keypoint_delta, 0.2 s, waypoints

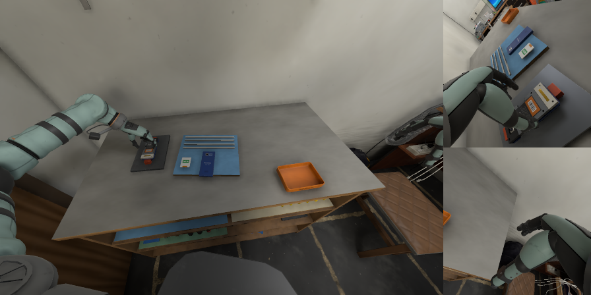R 482 291 247, 0 100 0, 15 0 99, 81, tips 13 -10 103, 18 89 104, 3 90 105. L -316 443 404, 0 100 0, -100 0 -8, 40, tips 13 -3 105, 13 -75 105, 6 -36 62. Base. Head 8 41. Camera 509, -1 75 66, 100 2 0

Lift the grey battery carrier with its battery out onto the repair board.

R500500500 L499509501498499500498500500t500500500i500500500m500500500 B500500500
